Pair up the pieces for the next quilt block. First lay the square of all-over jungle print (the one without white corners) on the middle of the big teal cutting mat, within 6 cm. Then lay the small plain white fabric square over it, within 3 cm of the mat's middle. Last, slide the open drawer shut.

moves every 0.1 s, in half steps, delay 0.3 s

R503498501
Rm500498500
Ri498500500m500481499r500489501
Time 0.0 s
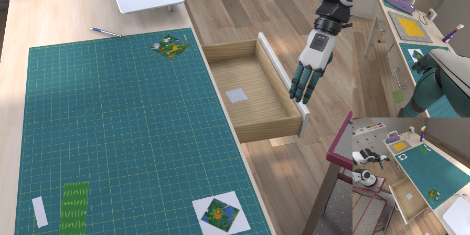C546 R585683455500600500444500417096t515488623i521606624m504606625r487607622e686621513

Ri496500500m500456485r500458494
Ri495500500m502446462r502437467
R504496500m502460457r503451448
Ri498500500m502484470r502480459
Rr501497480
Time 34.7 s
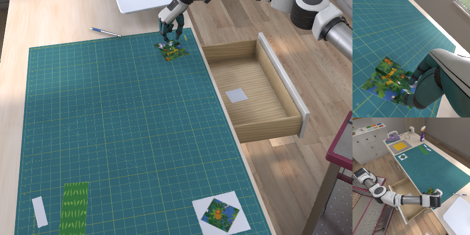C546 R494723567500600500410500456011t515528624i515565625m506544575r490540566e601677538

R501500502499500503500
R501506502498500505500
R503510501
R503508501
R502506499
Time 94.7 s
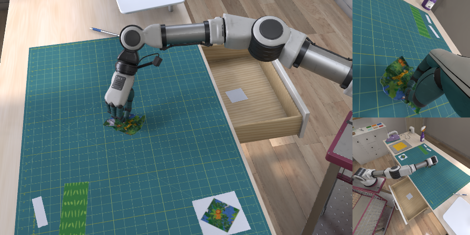C546 R459728473500600500456500410000t516539621i517555622m507544570r490541562e563677498

Rt499486502i499512502
Ri499510501
hold
Rt500496500
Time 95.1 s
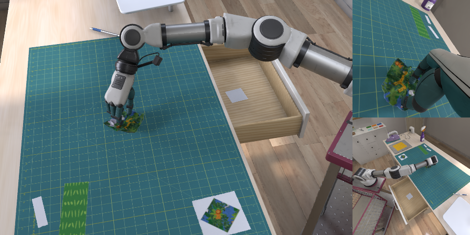C546 R459727473500600500456500410021t515521624i515570625m507544574r490541566e564677498

Rt500507499i500494499
Rt501521496i502480496m500500498r500500498
Rt503534490i504467490m500500497r500500497
Rt505539484i506466485m500500497r500500497
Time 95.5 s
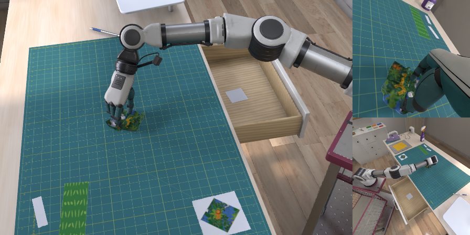C546 R459727473500600500456500410027t515518625i515576626m507544574r490541566e563676498

Rt499486503i498514504m499500502r500500502
Rt499480505i498520506m499500502
Rt499477505i498523506m500500502
Rt499482502m500500501
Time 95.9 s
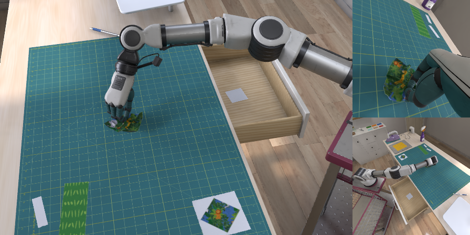C546 R459728473500600500456500410000t516540620i517554620m507544571r490541563e563677498

Rt500487501i499512501
Ri498510500
Rt500496500
Rt500498500
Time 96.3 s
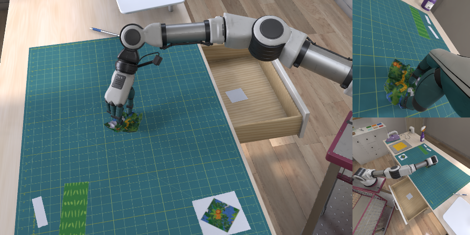C546 R459727473500600500456500410023t515519625i516569626m506544574r490541566e564677498

Rt500499500
Rt500501500i499502500
Rt501502500i500501500
Rt501503500i500500501
R502494499t501504501i500499501
R504474499t501505500i500498500
R503456501t500504499i500494499
R500450504t500502499i500496499
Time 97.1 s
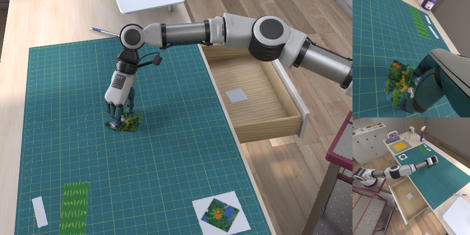C546 R459727473500600500456500410027t515518625i515576626m506544574r490541566e563677498

R491458505i500497500
R484468508
R480476510i500499500
R491482505e454538395
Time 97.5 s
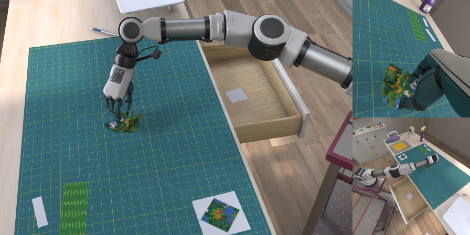C546 R459720474500600500456500410019t515523624i515571625m506544574r490541566e563674496

Re478520442
hold
hold
R506496500
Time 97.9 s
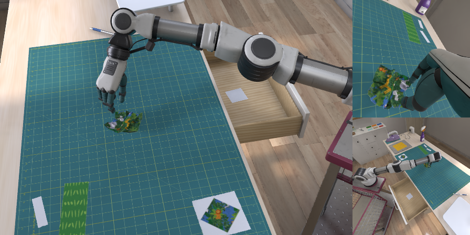C546 R454715475500600499456499410019t515523624i515571626m506544574r490541566e554680478

hold
R506496500
R504496500500504500500e508492522
R510492505502508499500
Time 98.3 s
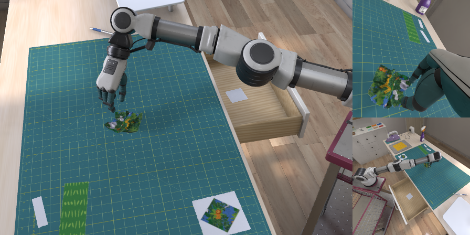C546 R455715475500600500456500410019t515523624i515570625m506544574r490541566e554680476

R522490509503512501500
R535486508503516501500
R543482512503522501500
R549480518504526500500
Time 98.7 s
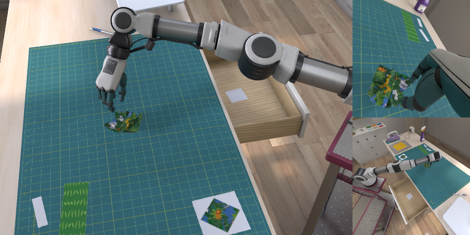C546 R455715476501600501454501411019t515523624i515570625m506544574r490541566e557677484

R554482525504532500500t500501500
R559484525504536500500
R563484526504536500500
R566482527506536500500
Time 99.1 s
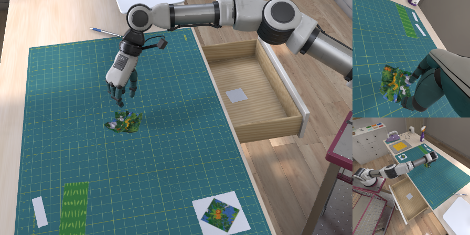C546 R463713479501600504441504419019t515523624i515570625m506544574r490541566e571663504

R566484529506536500500
R562486528506536500500e564418489
R562486530506536500500i500499500
R562486530506538500500
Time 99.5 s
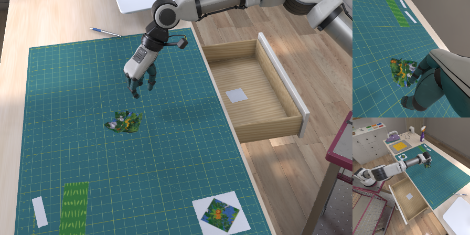C546 R475710484503600508422507438018t515524624i515570625m506544574r490541566e588646512

R559490531506536500500
R558490530506536500500
R559488531508536499500
R561488531508536499500
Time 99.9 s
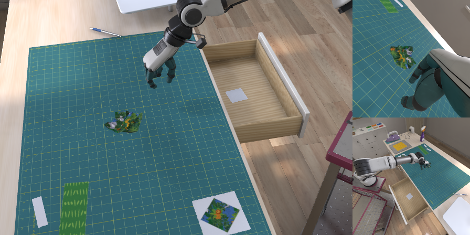C546 R488708491505599511408509462018t515524624i515570626m506544574r490541566e602629508

R561490533506536500500e538458460
R559494533506536500500e536470476
R559498533507538497500e530474478
R561498531507538497500e530476476
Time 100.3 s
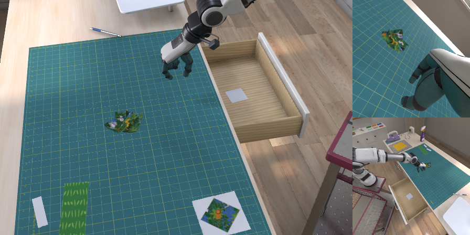C546 R501706497509599514401511489018t515524624i515570626m506544574r490541566e612615497

R558498530506536500500e526480479
R559498531506536500500e526484484
R561500531508538499500e524488491
R559504533508538499500e521492499
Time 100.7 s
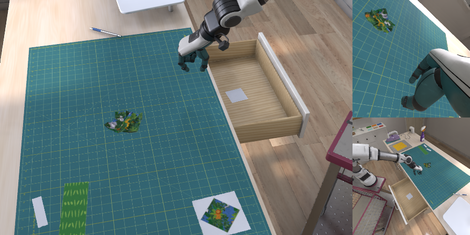C546 R513706504514598516402511517018t515524624i515570626m506544574r490541566e619609492

R559510533507538497500e517498506
R558512534506536498500e515500511
R558514534506536500500e512502510
R558516534508536499500e507504514
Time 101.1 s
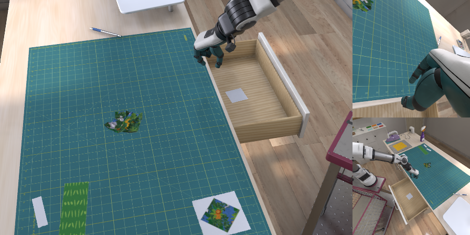C546 R526707511518597516410510543018t515524624i515570626m506544574r490541566e625606490

R554522531508534499500t500502500i500497500e504508518
R552528532506530498500t500507499i501492499m500500498r500500498
R548534527504520499500t500502500i500497500m500499500r500499500e501510521
R544542526t500499500i500502500m500500501e508518538
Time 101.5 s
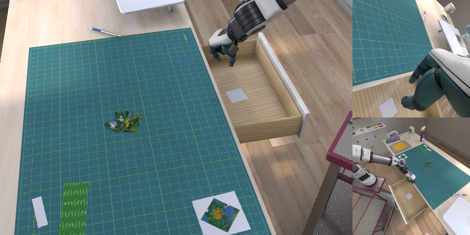C546 R538711518523596515425508566018t515524624i515570626m506544574r490541566e629606491

R534548522500502500500i499504500m500500501r500500501e505520541
R529554519
R522558513e488530543
R514560510e489544562
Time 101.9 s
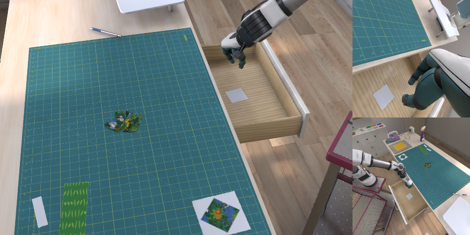C546 R547719524526595515436506577013t515527624i516566625m506543574r490540566e630608497

R507562506e481550563
R501562504e473546548
R501560502e470548545
R498558501e475556554
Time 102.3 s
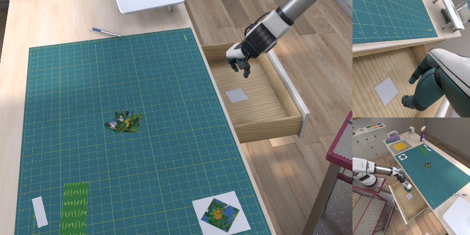C546 R552732527526595514437506577016t515525624i515568625m506543574r490540566e628615507

R498552501e481556552
R497544499
R499534498t500502500i500498500
R500524500t500507499i501494499m500500498r500500498
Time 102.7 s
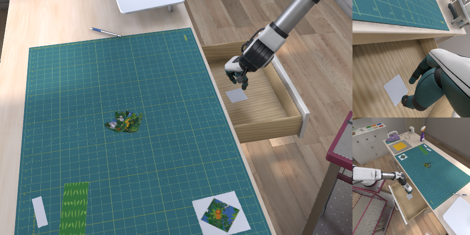C546 R551745528527595514437506577016t515525624i515569625m506543574r490540566e623625518

R501514502t500500501i500500501m500501500r500500499
Ri500502500m500500501r500500501
R502498499m500500501r500500501
hold
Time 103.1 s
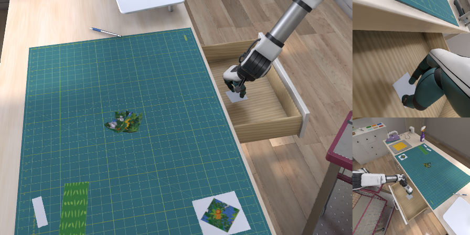C546 R551754528527595514437506577012t515528624i515566625m506543574r490540566e620633523

hold
R504500500t500499499
R504504500
R503510501
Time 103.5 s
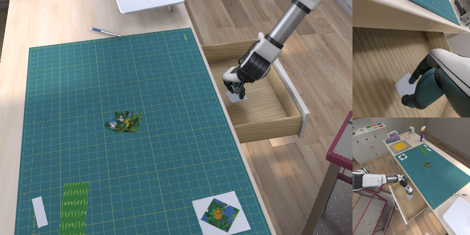C546 R550754528526595514437506577015t515526625i515568625m506544574r490540566e619633524

R502512499
R502514499
R503514501e499526520
R503512503e505530526
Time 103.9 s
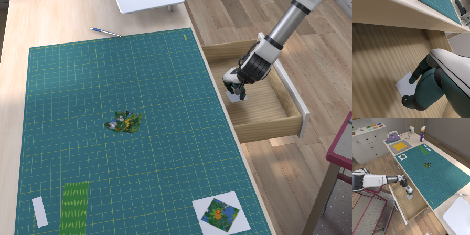C546 R550756528526595514436506577016t515525624i515568625m506544574r490540566e619635525

R503508501e507526523
R502502499e502516512
hold
hold
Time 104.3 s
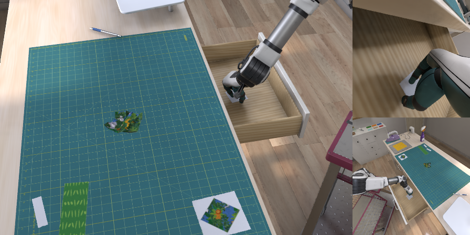C546 R551760528527595514437506577016t515525624i515568625m506544574r490540566e618639528

R507500502
R514500503i499501501
R521500505
R526500505
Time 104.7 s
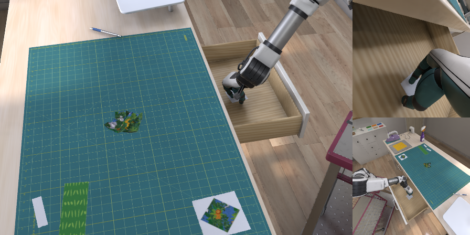C546 R550760528526595514436506577016t515525624i515568625m506544574r490540566e619641530

R529500504
R534500504
R534500506
R534498506i500499500
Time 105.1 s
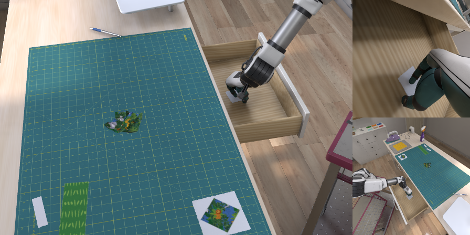C546 R554760528526595515436506577016t515525624i515569626m506543574r490540566e621640530

R534496506
R532496505
R530498506
R525498504
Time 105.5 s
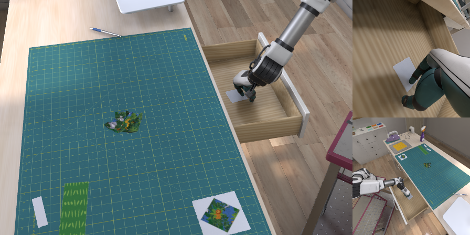C546 R561760530526595514436506577016t515525624i515569626m506543574r490540566e626638531

R520498503
R517500504
hold
Ri500500499
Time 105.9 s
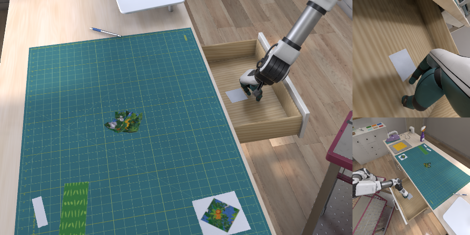C546 R566760531526595514437506577016t515525624i515568626m506543574r490540566e630637531

hold
hold
R497494497
R490490495
R482488496e484494491
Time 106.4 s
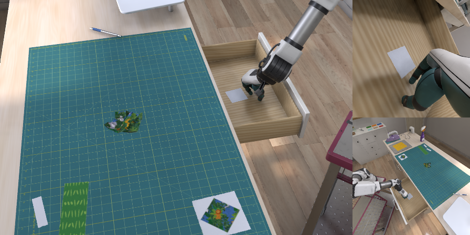C546 R567760531526595514436506577016t515525624i515569625m506544574r490540566e632637531

R473488497e479496491
R466488496e474502493
R461490493
R459494492
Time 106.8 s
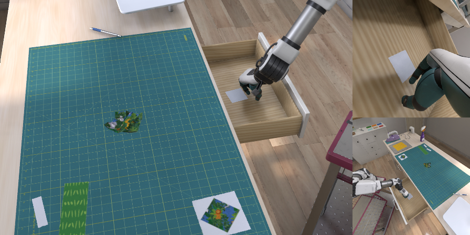C546 R564759530526595514436506577016t515525624i515568625m506544574r490540566e630636530

R461498493
R468504495
R474508495
R484512497
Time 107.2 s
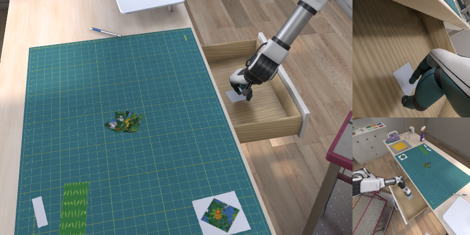C546 R555758529527595514437506577016t515525624i515568625m506544574r490540566e624637529

R495512498
R503506501
R509502501i500500501
R511502500
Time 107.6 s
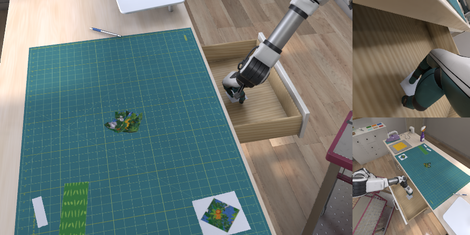C546 R550760528527595514437506577016t515525624i515568625m506544574r490540566e619641530

R513502501
R514502503
R514502503
R513504501i501500500
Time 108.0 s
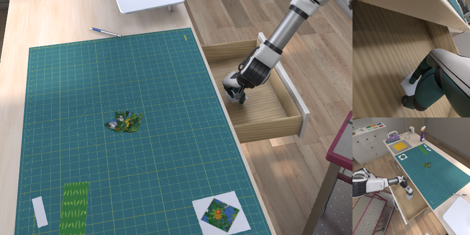C546 R551760528526595515436505577016t515525624i515569625m506543574r490540566e619641530

R513504501
hold
hold
hold
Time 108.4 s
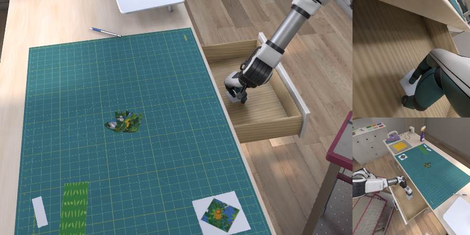C546 R552760528526596515436505577016t515525624i515569625m506543574r490540566e620641530

R507502502t500503500i500497500
R507498502t500499500i499500500
R507494502498502501500
R504490505497504503500i500503500
R503486507496512508500i500502500
R504484511496518512500t500498500
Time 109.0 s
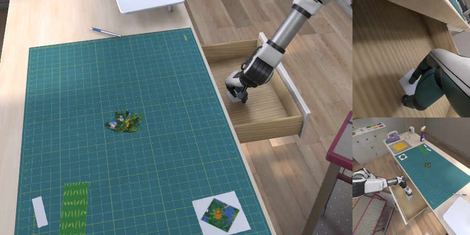C546 R553760528526595514436506577015t515526624i515568625m506543574r490540566e621640530

R503486514495518515500e516496503
R504490516496518517500i500501500
R502492516496520517500
R504494516495520515500t500498500i500502500
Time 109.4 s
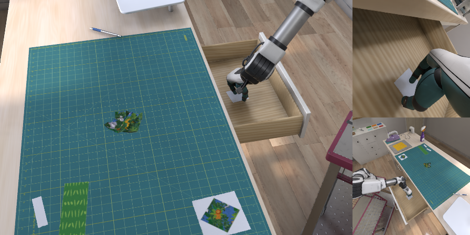C546 R553758530521597510444504583019t515523624i515570625m506543574r490540566e624640531

R503498514495520515500
R503500514496520517500
R502502512497518514500i500501500
R504504511496514512500
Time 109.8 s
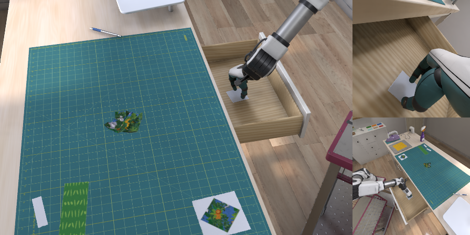C546 R553757533510599504456501590021t515522624i515572625m506543574r490540566e628640532

R505506507496508508500
R503504503500504504500
R503500501
R503498501500500500500
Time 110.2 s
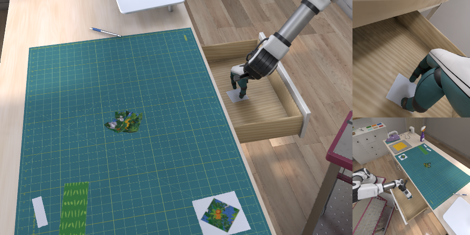C546 R553758535501600500467500594022t515521624i515573625m506543574r490540566e631643535

hold
hold
R502502499
R502504499
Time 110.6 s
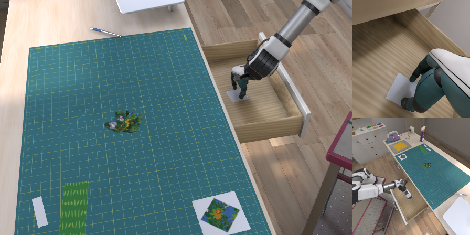C546 R553759535500600500468500595022t515521624i515573625m506543574r490540566e631644536

R503506501
R503506501
hold
R504502500
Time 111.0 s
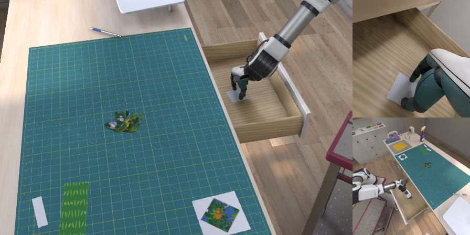C546 R553760535500600500468500595022t515521624i515573625m506543574r490540566e631644536

hold
Ri500501500
hold
Rt501509499i501492499m500500499r500500499
Rt502518496i502482496m500500497r500500497
Rt502526493i503473492
R502502499i502481494m500500497r500500497
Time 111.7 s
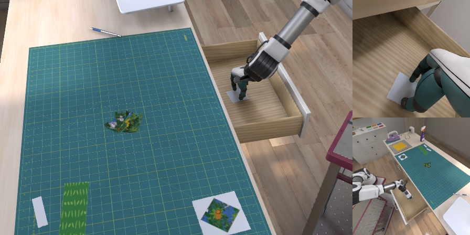C546 R553760536500600500468500595022t515521624i515573625m506543574r490540566e631645537

R502498499t499486504i498515504m500500502r500500502
Rr500500503
Rt498482504
Rt499486502i499511502m500500501
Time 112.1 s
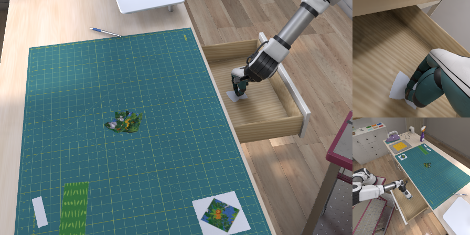C546 R553761535500600500468500595000t517541620i517552620m506544571r490540563e631646537

R503498501t499489502i499508502
Rt499490502i498508502
hold
Rt500497500
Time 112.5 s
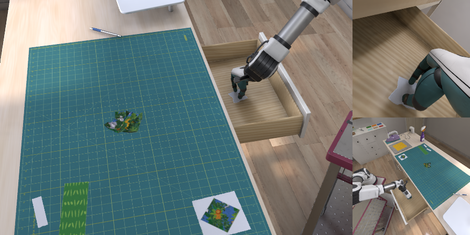C546 R553761535500600500468500595013t515527624i516567624m506544574r490540566e631645537

Rt500499500
Rt500501500i500502500
Rt501502500
R504498499t501503500
R502496499t501504500i500501500
